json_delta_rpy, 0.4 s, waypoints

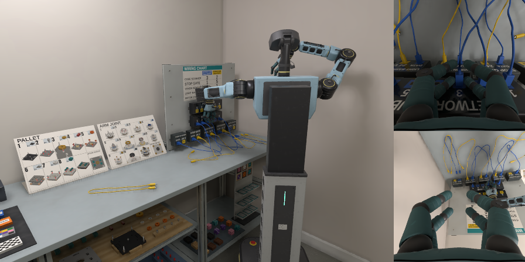R 403 -18 544, 44 37 -81, -64 77 0, 25, tips 19 -20 131, 19 20 131, -19 20 131, -19 -20 131. L 519 446 188, 0 1 -100, -77 64 0, 9, tips 18 14 130, 19 -11 130, -19 -16 130, -19 16 130. Base. Camera -1465 305 626, 96 12 -25, 12 -99 -2

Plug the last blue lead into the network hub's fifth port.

{"right": {"position": {"x": -0.6, "y": 0.9, "z": 0.4}, "rotation": {"roll": 0.1, "pitch": 0.0, "yaw": 0.0}, "thumb": {"thumb_x": 0.0, "thumb_y": 0.2, "thumb_z": 0.0}, "index": {"index_x": 0.0, "index_y": 0.3, "index_z": 0.3}, "middle": {"middle_x": 0.0, "middle_y": -0.1, "middle_z": 0.1}, "ring": {"ring_x": 0.0, "ring_y": 0.6, "ring_z": 0.0}}, "left": {"position": {"x": -25.3, "y": -10.7, "z": 53.1}, "rotation": {"roll": -0.1, "pitch": -0.1, "yaw": -4.7}, "grip": 0.22, "thumb": {"thumb_x": 0.5, "thumb_y": 6.2, "thumb_z": 0.6}, "index": {"index_x": 0.0, "index_y": -9.8, "index_z": 0.6}, "middle": {"middle_x": 0.0, "middle_y": -4.5, "middle_z": 0.3}, "ring": {"ring_x": 0.0, "ring_y": 4.7, "ring_z": 0.4}}, "base": {"forward": 0.3, "left": 0.3, "turn_left": 0.0}}
